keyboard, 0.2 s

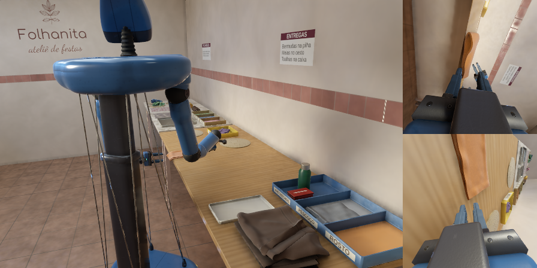R 22 662 1912, -22 65 72, -19 -76 63, 18. L -311 711 1908, 95 5 32, 3 -100 8, 37. Base. Camera 720, -1 28 96, 100 4 0

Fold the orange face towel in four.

R> d11 r20 s16 k1 e2 L> f2 w5 i1 z2
